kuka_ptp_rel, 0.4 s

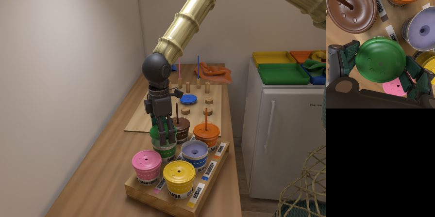R joints 126 -9 41 83 -35 -53 28, 740 207 962, 0 0 -100, -47 88 0, 93. Torso joints 634. Camera 555 854 1438, 23 -84 -49, -97 -22 -8

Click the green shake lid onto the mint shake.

PTP_REL {A1 -1.32, A2 -0.73, A3 -1.04, A4 -0.07, A5 -0.28, A6 1.64, A7 0.15}
GRIP(82.9)
